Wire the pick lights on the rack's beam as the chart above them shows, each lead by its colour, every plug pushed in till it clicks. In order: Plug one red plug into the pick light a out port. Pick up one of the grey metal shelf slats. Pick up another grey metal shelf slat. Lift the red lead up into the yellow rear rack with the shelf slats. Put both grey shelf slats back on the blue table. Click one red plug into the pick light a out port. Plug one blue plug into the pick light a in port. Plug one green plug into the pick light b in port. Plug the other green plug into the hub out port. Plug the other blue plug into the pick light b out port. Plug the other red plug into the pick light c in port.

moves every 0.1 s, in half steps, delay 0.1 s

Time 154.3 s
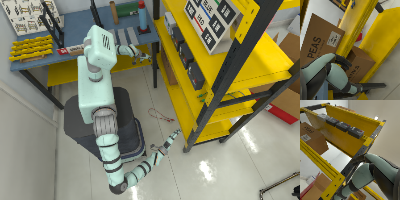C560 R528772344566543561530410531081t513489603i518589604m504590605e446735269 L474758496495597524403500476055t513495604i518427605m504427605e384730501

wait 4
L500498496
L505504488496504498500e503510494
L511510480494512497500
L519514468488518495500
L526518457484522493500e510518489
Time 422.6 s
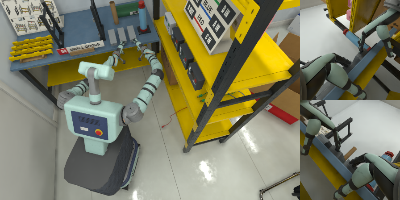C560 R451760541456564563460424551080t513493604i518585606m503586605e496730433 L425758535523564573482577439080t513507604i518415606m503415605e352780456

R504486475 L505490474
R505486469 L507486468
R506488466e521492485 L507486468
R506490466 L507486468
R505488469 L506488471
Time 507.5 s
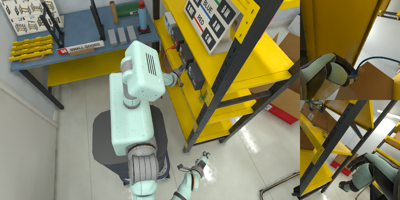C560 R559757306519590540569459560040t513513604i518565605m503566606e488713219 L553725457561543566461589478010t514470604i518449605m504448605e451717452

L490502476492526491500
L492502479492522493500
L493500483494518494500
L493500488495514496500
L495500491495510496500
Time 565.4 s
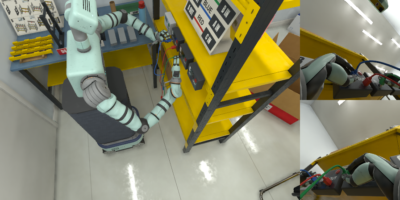C560 R526691436508492599507401491008t517531603i517551605m504551605e473723341 L516690476546493411503600494009t514470604i518448605m504448605e435688536

hold
hold
hold
hold
hold
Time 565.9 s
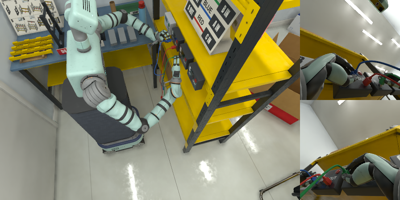C560 R526691436508492599507401491008t517531603i518552605m504552605e473723341 L516690476546493411503600493009t514470604i518448605m504448605e435688536

Rt498520491i498483493
hold
hold
hold
hold
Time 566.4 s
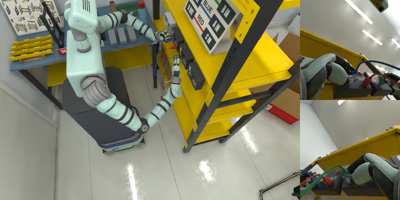C560 R526691436508492599507401491008t516532603i515552605m504552605e473723341 L516690476546493411503600493009t514470604i518448605m504448605e435689536

R502500499
R500500500
R499500498t498519491i502484494
R496498498
R495498499 Lt502483493i500512495m500506497
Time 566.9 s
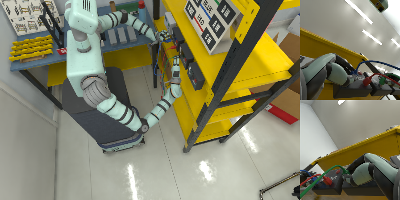C560 R525691436508492599507401491008t515531603i517552605m504552605e473724341 L516690476546493411503600493009t514469604i518448605m504448605e435688536

R492498498 Lt502481492i499514494m500507497
R491496496 Lt502479491i499515494
hold
R496498498 Lt502482492i500513495m500506498
Lt501486495i499510497m500505499
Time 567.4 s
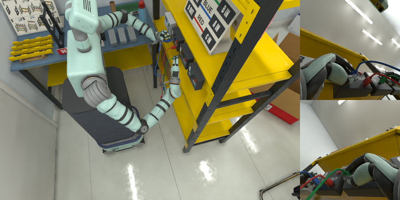C560 R524691435508492599507401491008t511531603i518550605m504554605e472724340 L516690476546493411503600493008t514469604i518449605m503448605e435688536

hold
Lm500505498
Rt505520491m500491497 Lt501485494i499511496
R499496498
hold
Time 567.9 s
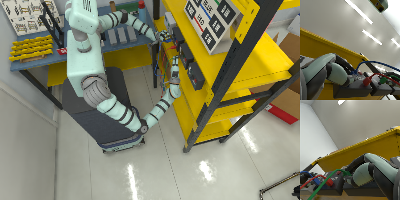C560 R524691435508492599507401491008t510531603i518550605m504554606e472724340 L516690476546493411503600493009t514470604i517448605m503448605e435688536

hold
Lt502482493i500513495m500506498
Rt506521491 Lt502480491i500514494m500507497
Lt502482492i500513495m500506497
Lt501486494i500510496m501505498
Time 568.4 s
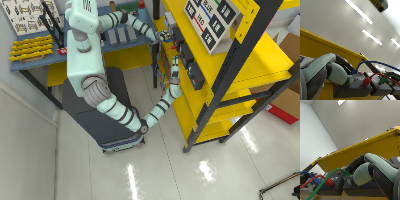C560 R524691435508492599507401491009t511531603i518550605m504553606e472724340 L516690476546493411503600493008t514469604i518449605m503448605e435688536

hold
hold
hold
hold
hold
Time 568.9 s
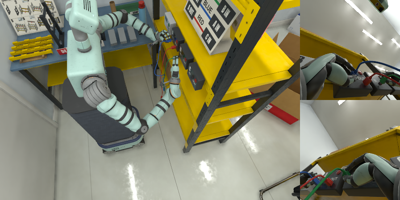C560 R524691435508492599507401491009t512530603i518550605m504553606e472724340 L516690476546493411503600493009t514470603i519449605m504448605e435688536

hold
Rt506522491m500493497
hold
hold
hold
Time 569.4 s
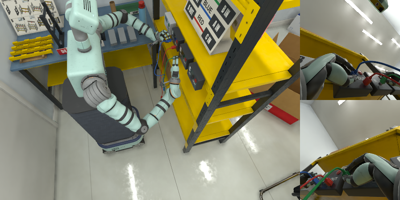C560 R524691435508492599507401491009t514530604i518550605m504552605e472724340 L516690476546493411503600493009t514470603i519449605m504448605e435688536

hold
hold
hold
hold
hold
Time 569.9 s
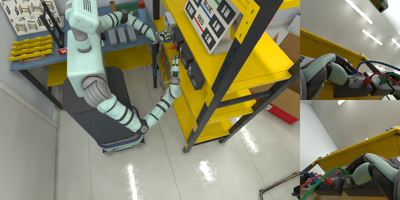C560 R524691435508492599507401491009t515530604i518551605m504552605e472724340 L516690476546493411503600493009t514470603i519449605m504448605e435688536

hold
hold
hold
hold
hold
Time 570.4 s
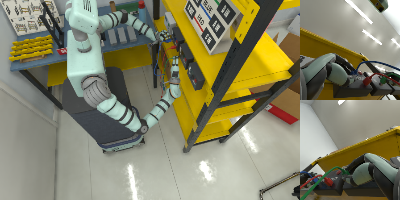C560 R524691435508492599507401491009t515530604i518551605m504552605e472724340 L516690476546493411503600493009t514470603i519449605m504448605e435688536

hold
hold
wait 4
Rt502522490m500495498
hold
hold
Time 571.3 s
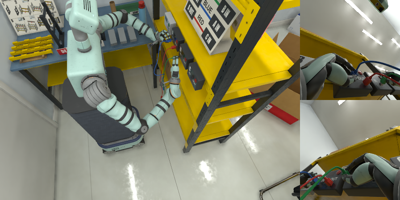C560 R524691435508492599507401491008t515530604i518551605m504552605e472724340 L516690476546493411503600493009t514470603i519449605m504448605e435688536

hold
hold
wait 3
Lt502485495
hold
hold
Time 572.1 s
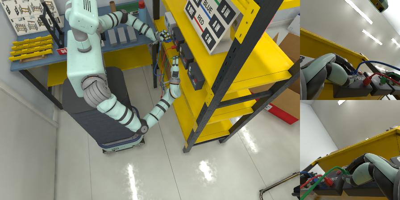C560 R524691435508492599507401491008t515530604i518551605m504552605e472724340 L516690476546493411503600493009t514470604i519449605m504448605e435688536

hold
Rt501522490
hold
hold
hold
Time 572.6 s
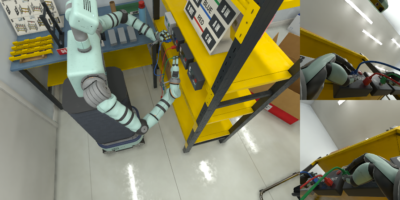C560 R524691435508492599507401491009t514530604i518551605m504552605e472724340 L516690476546493411503600493009t514470604i519449605m504448605e435688536

hold
hold
hold
hold
hold
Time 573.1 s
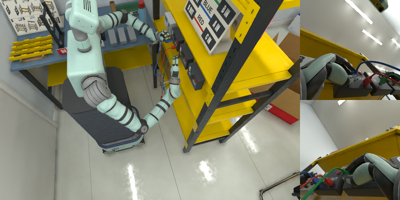C560 R524691435508492599507401491009t514530604i518551605m504552605e472724340 L516690476546493411503600493009t514470604i519449605m504448605e435688536

hold
hold
hold
hold
hold
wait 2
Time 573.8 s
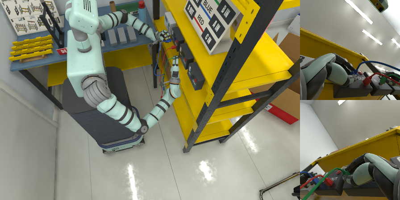C560 R524691435508492599507401491009t513530604i518551605m504553605e472724340 L516690476546493411503600493009t514470604i519449605m504448605e435688536

hold
hold
Rt504522490m500493497
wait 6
Rt505522489
hold
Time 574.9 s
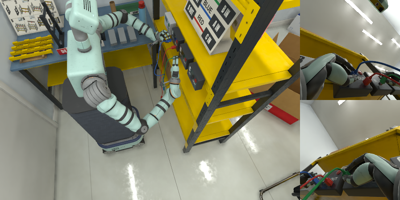C560 R524691435508492599507401491009t513530604i518551605m504553605e472724340 L516690476546493411503600493009t514470604i519449605m504448605e435688536

hold
hold
hold
hold
hold
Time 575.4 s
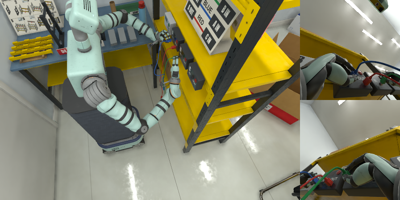C560 R524691435508492599507401491008t514531603i518551605m504552605e472724340 L516690476546493411503600493009t514470604i519449605m504448605e435688536

hold
hold
hold
hold
hold
hold
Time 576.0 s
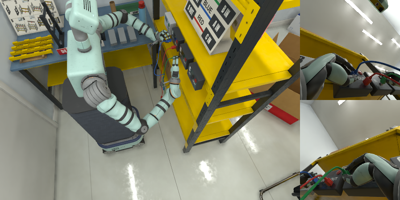C560 R524691435508492599507401491008t515531603i518551605m504552605e472724340 L516690476546493411503600493009t514470604i519449605m504448605e435688536

hold
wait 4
Rt502521491
hold
hold
hold
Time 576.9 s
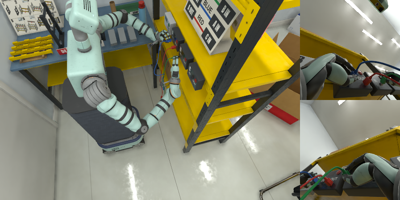C560 R524691435508492599507401491008t515531603i518551605m504552605e472724340 L516690476546493411503600493009t514470604i519449605m504448605e435688536

hold
hold
hold
hold
hold
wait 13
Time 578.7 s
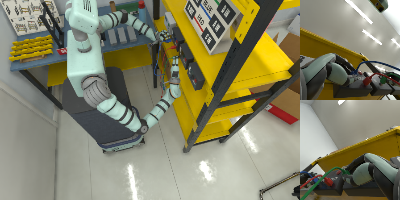C560 R524691435508492599507401491009t515531603i518551605m504552605e472724340 L516690476546493411503600493009t514470604i519449605m504448605e435688536

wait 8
Lt502484494i498509497
hold
hold
hold
hold
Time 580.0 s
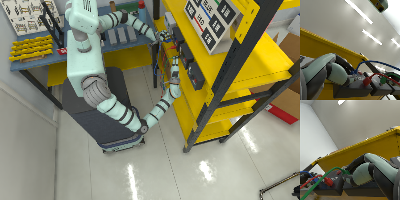C560 R524691435508492599507401491009t515531603i518551605m504552605e472724340 L516690476546493411503600493009t515469604i517448605m504448605e435688536

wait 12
Lt501485494m500506497
hold
hold
hold
hold
hold
hold
hold
hold
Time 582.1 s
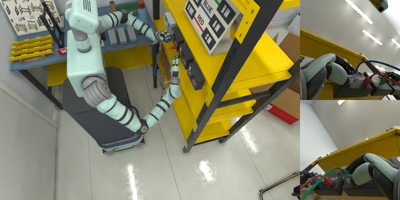C560 R524691435508492599507401491009t515531603i518551605m504552605e472724340 L516690476546493411503600493009t514469604i517448605m503448605e435688536

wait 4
Rt501521490
hold
Lt500486494i500510497
hold
hold
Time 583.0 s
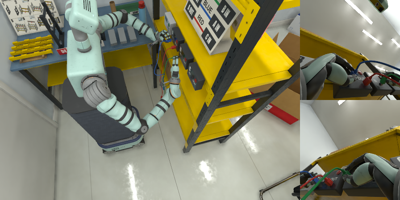C560 R524691435508492599507401491009t513531603i518551605m504553605e472724340 L516690476546493411503600493009t514469604i517448605m503448605e435688536

hold
Rt503519492i499485494m500494498
Rt503518493i499486494
Rt503517493
Rt503516494i498487495m500494498
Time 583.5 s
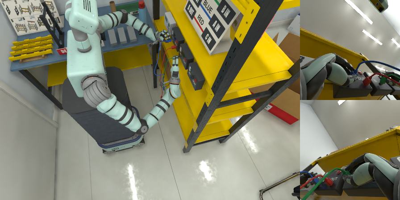C560 R524691435508492599507401491009t513530604i518551605m504553606e472724340 L516690476546493411503600493009t514469603i518448605m503448605e435688536

Ri498488496m500495498
Ri499489496
Rm500496498
Ri500489496 L502496499
hold
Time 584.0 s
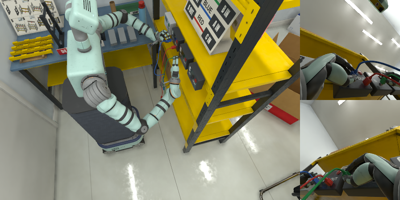C560 R524691435508492599507401491009t513530604i517551605m505553605e472724340 L516690476546493411503600493009t514469603i518448605m503448605e435688536

L503498501t500484494i500511496
L504498500t500482492i499512495m500507497
Lt500480491i499514495
Lt501479491m501508497
Lm501508497
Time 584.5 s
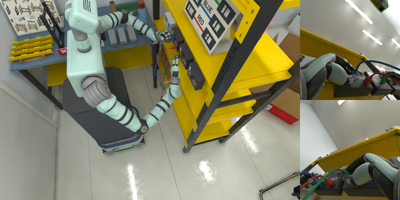C560 R524691435508492599507401491009t513530604i518551605m505553605e472724340 L517690476546493411503600493008t514469603i518448605m503448605e436689536

hold
hold
L502496499t501476488i499517493m500510496
L504496500t502473485i499519491m500511495
L504498500t502472485i499520491
L507498500
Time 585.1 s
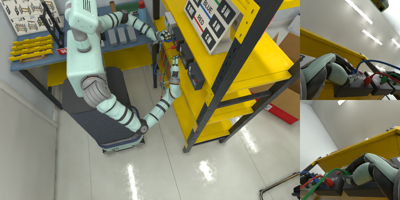C560 R524691435508492599507401491009t513530604i518551605m505553605e472724340 L517690476546493411503600493008t515469603i519449605m504448605e436689536

hold
L507498500
Rt504516494
hold
hold
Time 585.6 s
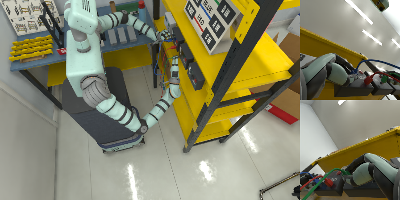C560 R524691435508492599507401491009t514530604i518551605m505553605e472724340 L517690477545493411503600493008t515469603i518448605m504449605e436689535

hold
hold
hold
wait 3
L506498499
hold
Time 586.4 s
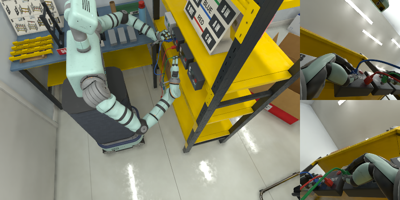C560 R524691435508492599507401491009t515530604i518551605m505552605e472724340 L518690477545493411503600493008t516469603i518448605m504448605e437689535

Lt499472485
hold
hold
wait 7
Rt501517493m499497499
hold
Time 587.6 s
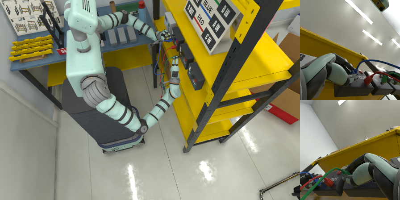C560 R524691435508492599507401491009t515530604i518551605m505552605e472724340 L518690476545493411503600493008t515469603i518448605m504448605e437689535

hold
hold
hold
hold
hold
hold
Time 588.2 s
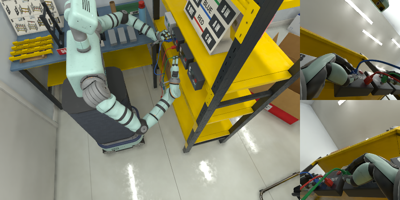C560 R524691435508492599507401491009t514530604i517551605m504553605e472724340 L518690476545493411503600493008t515469603i518448605m504448605e437689535

hold
hold
hold
Lt498473485
hold
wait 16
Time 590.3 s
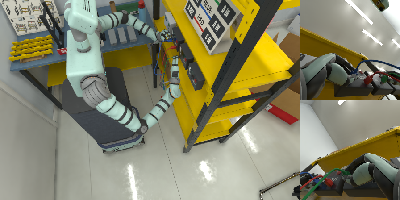C560 R524691435508492599507401491009t513530604i518551605m503553605e472724340 L518690476545493411503600493008t515469603i518449605m504448605e437689535

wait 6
L507498500t498472485i498521490m501511494
L510500501
L510500501t499471484m500512495
L510498501m499512495
L509498499
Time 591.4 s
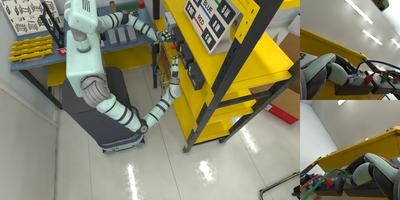C560 R524691435508492599507401491009t513530604i518551605m503553605e472724340 L518690477545493411503600493008t514469603i520449605m505448605e437689535

L509498499
L510496501
L511496503
hold
L510498501
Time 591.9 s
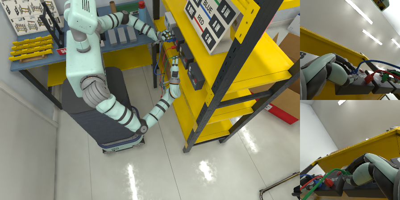C560 R524691435508492599507401491009t513530604i518551605m503553605e472724340 L519690477545493411503600494008t515469603i520449605m503448605e438689534

hold
Lt502471484
hold
hold
hold
hold
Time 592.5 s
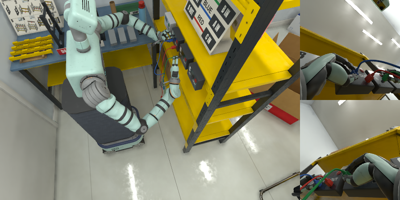C560 R524691435508492599507401491009t513530604i518551605m503553605e472724340 L519690477545493411503600494008t516469603i520449605m503448605e438689534

hold
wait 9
L504498500t499473486i496519491m501511495
L500496500t498475488i496518493m501510496
L497496499t498477489i496517493
L493496500i497516493m500509496
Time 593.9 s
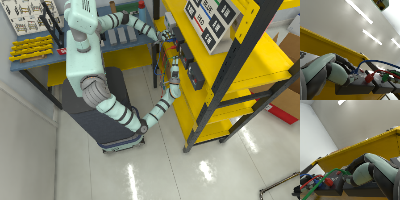C560 R524691435508492599507401491009t513530604i518551605m503553605e472724340 L519690477545493411503600494008t516469603i520449605m504448605e437689534

L493496500t499478490
L492498498t500479490
L490498499i500515494
Rm501495499 L489496497t501481492i500513495m500508497
L489496497500500500500t502479491i499514494
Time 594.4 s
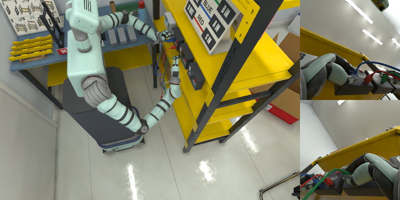C560 R524691435508492599507401491009t513530604i518551605m503553605e472724340 L518690477546493411503600493008t513469603i518449605m504448605e436689535

hold
Lm500509496
hold
hold
hold
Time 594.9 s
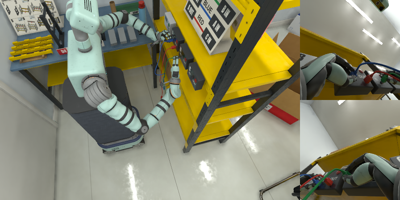C560 R524691435508492599507401491009t513530604i518551605m505553606e472724340 L518690477546493412502600493009t511470603i517449605m503448605e435689536

hold
Lt505479491
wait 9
Rt504516494m500495498 Lt506479491i500513495
L495496499
L497496499
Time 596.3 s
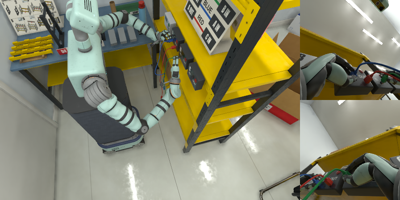C560 R524691435508492599507401491009t514530604i518551605m505553606e472724340 L518690477546493412502600493009t512470604i517449605m503448605e435689536

Lt503487495i500508497m500505498
Lt500498500i500501500m500501500
Lt499501500i500499500m500499500
Lt499501500i499499500m500498500
Lt500501500i499498500m500498500
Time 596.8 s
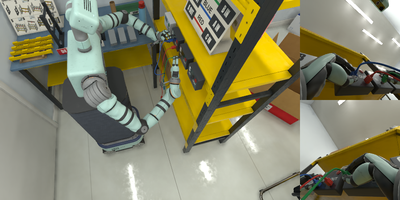C560 R524691435508492599507401491009t515530604i518551605m505553606e472724340 L518690477546493411502600493012t512471604i518448605m503447606e436689535

L499498498t500502500i500498500m500497500
Lt501509500i500493500m500493500
L499496498t501510500i500492500m500493500
Li500494500
hold
